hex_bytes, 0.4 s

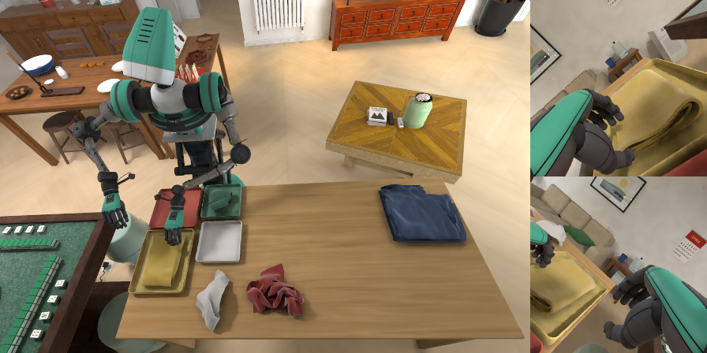R -720 965 537, 17 86 -47, 29 -50 -82, 34, tips 15 22 124, 21 72 125, 4 72 125, -12 72 122, -28 74 109. L -518 1063 495, -4 91 -41, 9 41 91, 44, tips 15 -17 125, 21 -76 125, 4 -76 125, -13 -77 121, -28 -78 109. Base. Camera 1108, -7 79 61, 100 9 0

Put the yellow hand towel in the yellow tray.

800800800800800800A508008008008008008008008008008008008008008008007FA7C87C98A07F980289D800800800800800800800800800800800800800800800800800800
